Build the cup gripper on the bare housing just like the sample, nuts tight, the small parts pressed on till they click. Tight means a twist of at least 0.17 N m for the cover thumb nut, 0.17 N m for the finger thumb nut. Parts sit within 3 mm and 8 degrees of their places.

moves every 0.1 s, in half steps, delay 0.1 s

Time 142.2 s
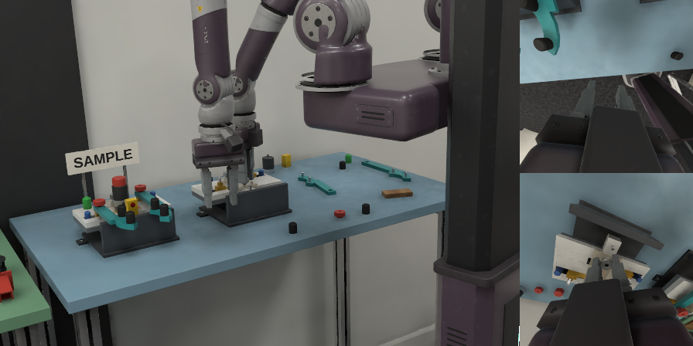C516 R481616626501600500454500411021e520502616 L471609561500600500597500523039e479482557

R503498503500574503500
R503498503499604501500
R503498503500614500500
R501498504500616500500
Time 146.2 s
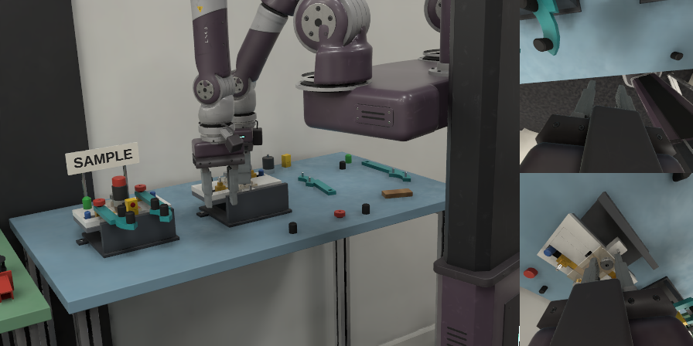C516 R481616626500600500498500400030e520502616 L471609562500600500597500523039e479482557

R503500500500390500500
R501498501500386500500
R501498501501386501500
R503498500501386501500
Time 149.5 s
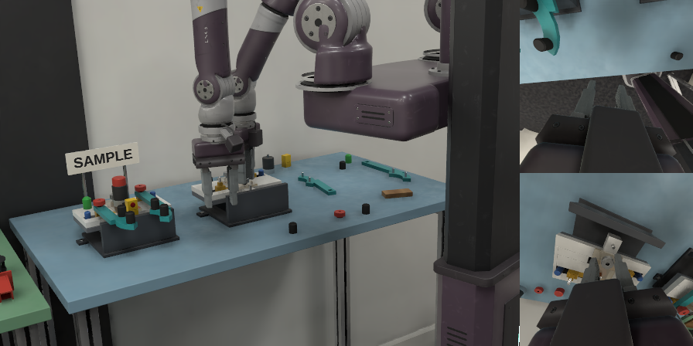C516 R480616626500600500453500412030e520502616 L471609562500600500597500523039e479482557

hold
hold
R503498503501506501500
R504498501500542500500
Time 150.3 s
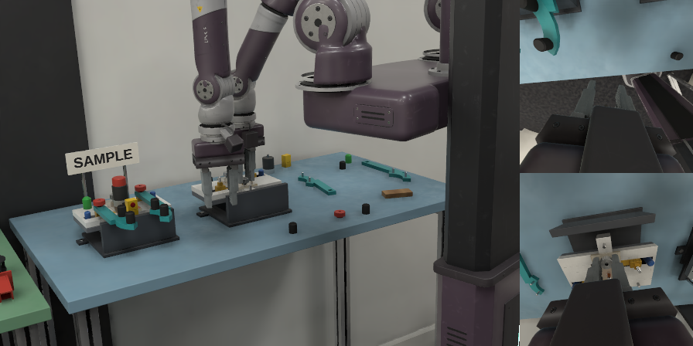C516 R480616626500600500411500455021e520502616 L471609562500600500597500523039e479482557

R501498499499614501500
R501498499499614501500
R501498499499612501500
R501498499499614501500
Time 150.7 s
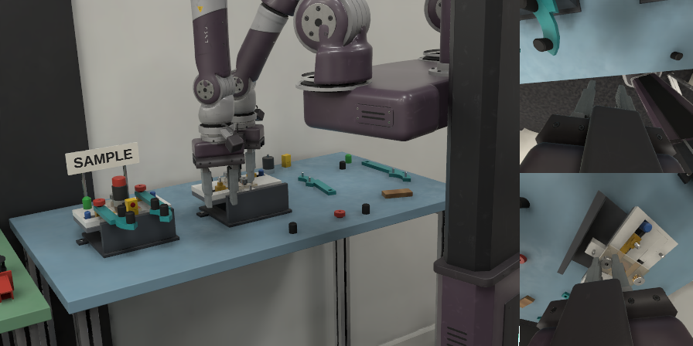C516 R480616626500600500406500535021e520502616 L471609562500600500597500523039e479482557

R501498499499614501500
R501498499499614501500
R501498499499614501500
R501498499499616501500
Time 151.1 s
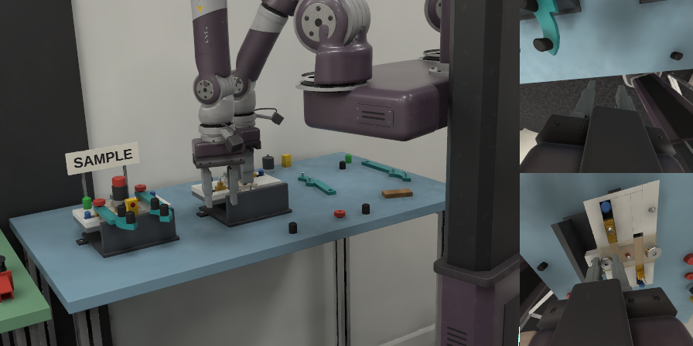C516 R480616626500600500464500593021e520502616 L471609562500600500597500523039e479482557

R501498499499614501500
R500498500499614501500
R500498500499612501500
R500498500500612503500
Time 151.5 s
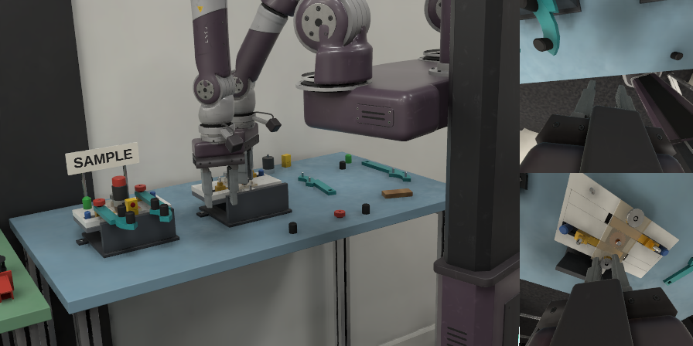C516 R480616626501600500554499584021e520503616 L471609562500600500597500523039e479482557

R500498500499614504500
R501498501499614504500
R501498501499614501500
R501498501499612501500
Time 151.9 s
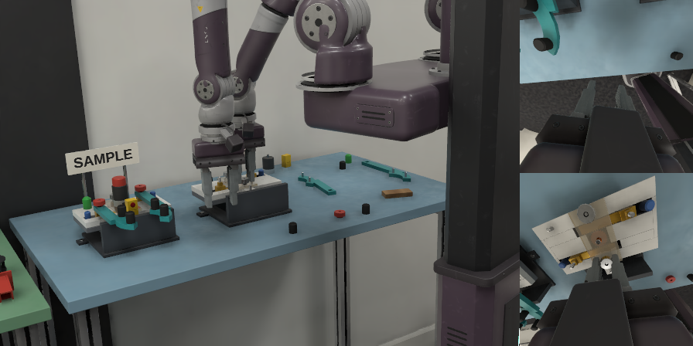C516 R480616626500600500598500517021e520503616 L471609561500600500597500523039e479482557

R503498500499614501500
R503498500500614503500
R503498500500614503500
R503498500499614501500
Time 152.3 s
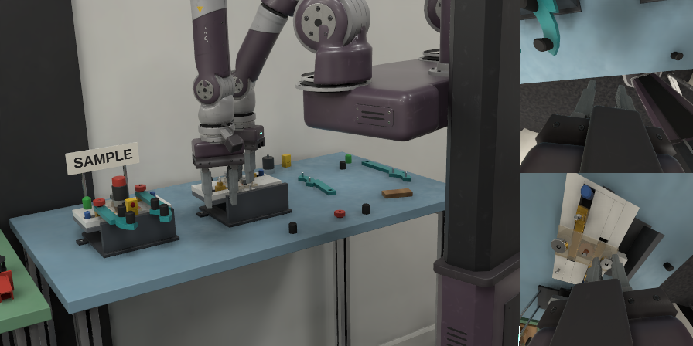C516 R480616626500600500585500447021e520503616 L471609562500600500597500523039e479482557

R503500500499614501500
R503500500499614501500
R503500500499610501500
R503500500500572500500
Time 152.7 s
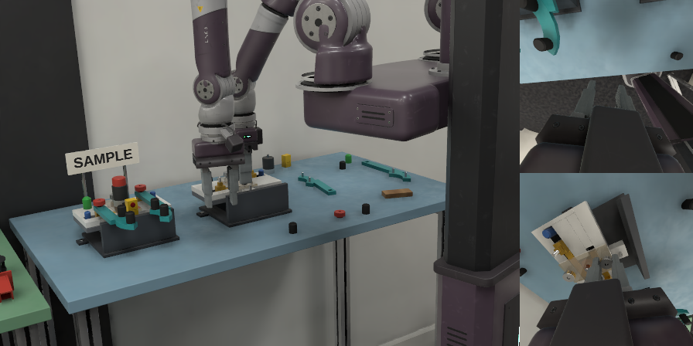C516 R480616626500600500509500400021e520503616 L471609562500600500597500523039e479482557

R503498500500528500500
hold
hold
R503498500500500500514
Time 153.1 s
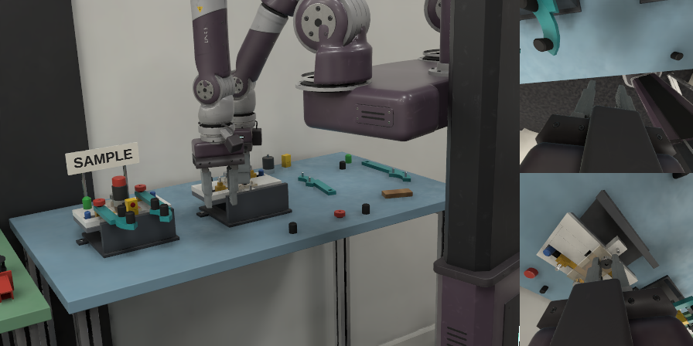C516 R480616626500600500496500400021e520503616 L471609562500600500597500523039e479482557

R503498500500500500509
hold
hold
R503500500500494500500
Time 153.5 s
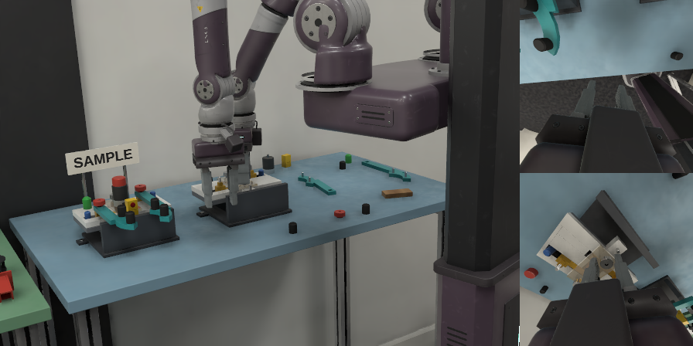C516 R480616626500600500496500400030e520503616 L471609562500600500597500523039e479482557

R503498500500458500500
R503498500501416501500
R503498500501392501500
R504498499501386499500
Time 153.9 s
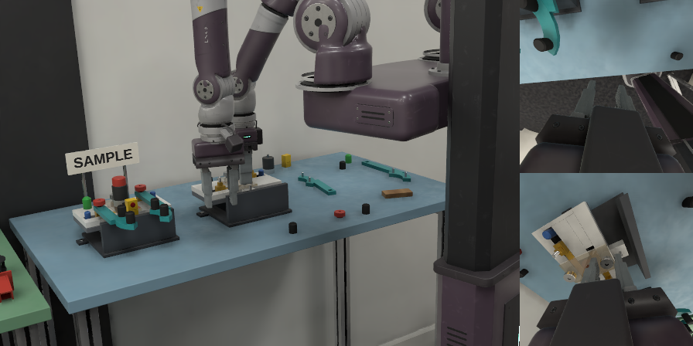C516 R480616626499600500545501411030e520503616 L471609562500600500597500523039e479482557

R503498500501386499500
R503498500500388500500
R504498501500386500500
R504498501501386499500
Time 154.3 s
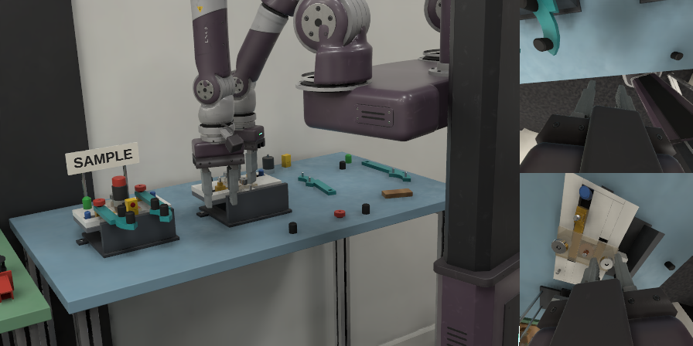C516 R480616626500600500593500464030e520503616 L471609562500600500597500523039e479482557

R503498500501386499500
R501498499501386499500
R503498500500386500500
R503498500500386500500
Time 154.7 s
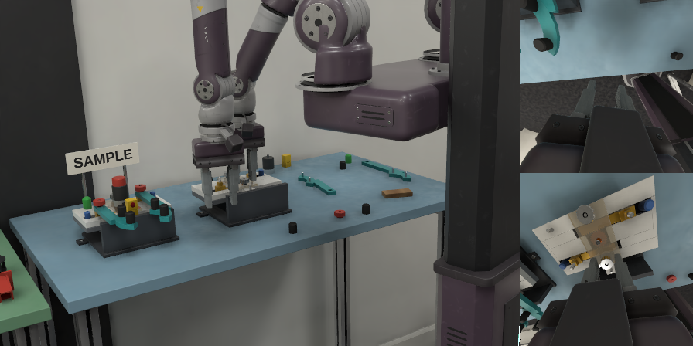C516 R480616626500600500589500545030e520503616 L471609562500600500597500523039e479482557

R503498500500386500500
R503498500501386499500
R503498500503388500500
R503498500501388501500
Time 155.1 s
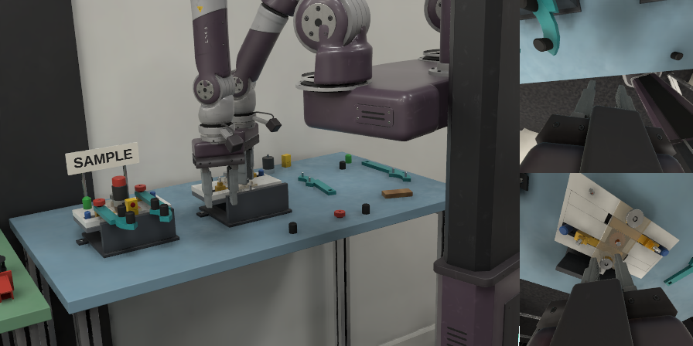C516 R480616626500600500527500596030e520503616 L471609562500600500597500523039e479482557

R503498500501386499500
R503498500501386499500
R503498500501384499500
R503498500500386500500
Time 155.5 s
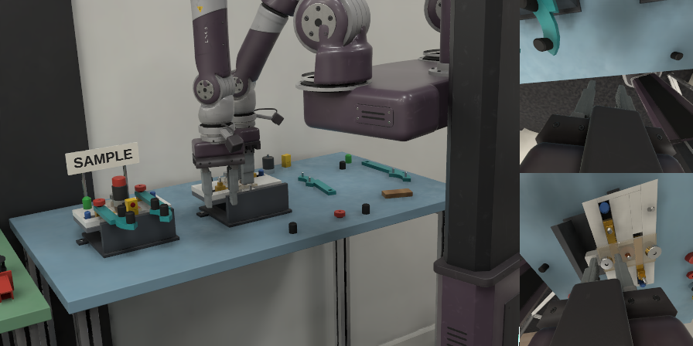C516 R480616626500600500446500584030e520503616 L471609562500600500597500523039e479482557

R503498500500386500500
R503498500501388501500
R503498500503386500500
R503498500503386500500
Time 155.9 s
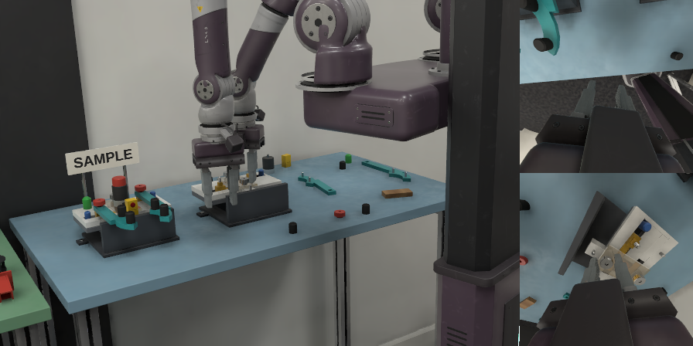C516 R480616626500600500402500517030e520502616 L471609562500600500597500523039e479482557

R503498500500386500500
R503498500500386500500
R503498500501384499500
R503498500503392500500
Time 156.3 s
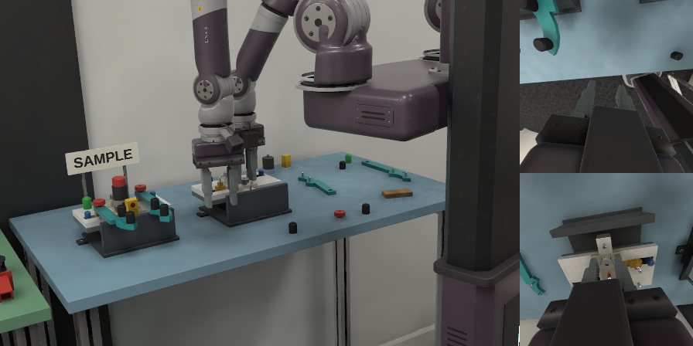C516 R480616626500600500421500438030e520502616 L471609562500600500597500523039e479482557

R503498500500428500500
R503498500500472500500
hold
hold
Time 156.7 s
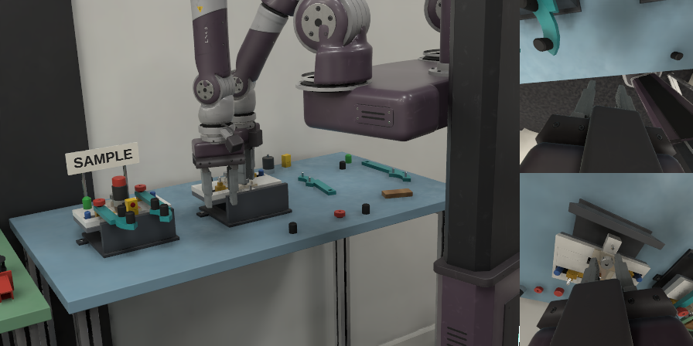C516 R480616626500600500454501411030e520502616 L471609562500600500597500523039e479482557

R503498500499500501470
hold
hold
hold
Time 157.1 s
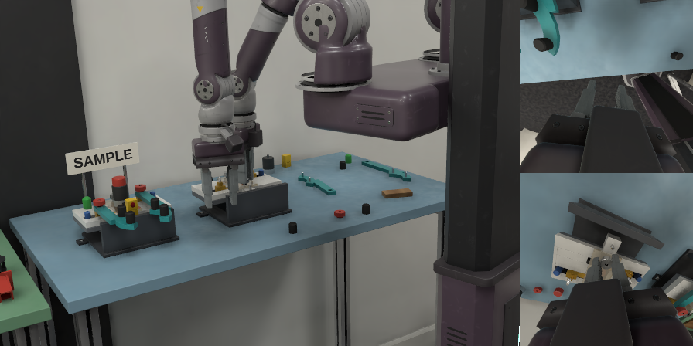C516 R480616626500600500454500411022e520502616 L471609562500600500597500523039e479482557

R503498500500506500500
R503498500500542500500
R503498500500584500500
R503498500500608500500
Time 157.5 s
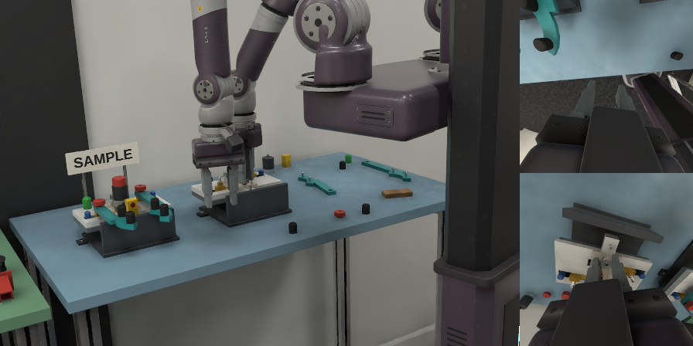C516 R480616626500600500437500423022e520502616 L471609562500600500597500523039e479482557

R503498500499612501500
R503498500499614501500
R503498500499614501500
R503498500499614501500
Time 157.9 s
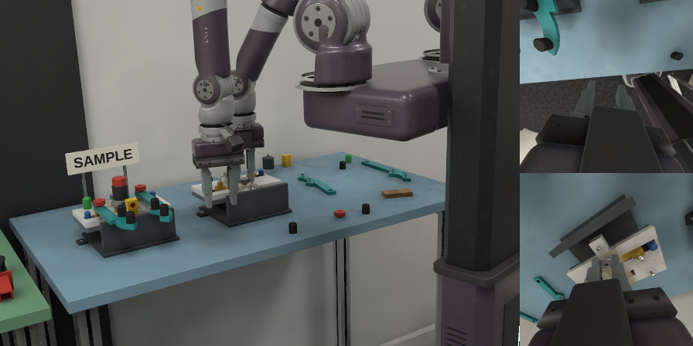C516 R480616626500600500400500494022e520502616 L471609562500600500597500523039e479482557

R503498500499612501500
R503498500499614501500
R503498500499614501500
R503498500499614501500
